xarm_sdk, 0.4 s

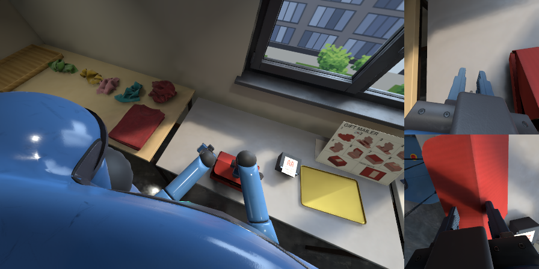R 416 -24 957, 14 0 -99, 99 2 14, 52. L 478 186 927, 58 26 -77, -19 -88 -44, 24. Base. Camera 93 30 1746, 48 23 -85, 43 -90 0
right.set_servo_cartesian([416.4, -24.2, 956.6, 171.8, 0.0, 91.0])
right.set_gripper_position(471)
left.set_servo_cartesian([478.5, 186.3, 926.8, -150.4, -27.4, -26.8])
left.set_gripper_position(214)
base.move(0.0, 0.0, 0.0)

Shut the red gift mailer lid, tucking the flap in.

right.set_servo_cartesian([413.0, -24.6, 949.2, 168.6, -0.2, 90.9])
right.set_gripper_position(468)
left.set_servo_cartesian([520.5, 174.5, 922.4, -153.4, -24.6, -39.4])
left.set_gripper_position(322)
base.move(-0.1, 0.2, 0.0)
